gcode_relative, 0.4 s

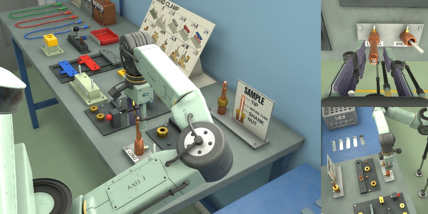R 522 325 993, 0 0 -100, 21 -98 0, 32. Base. Camera 283 -483 1633, 29 77 -57, 94 -35 1

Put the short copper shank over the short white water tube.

G91 G1 X22.6 Y4.1 Z35.0
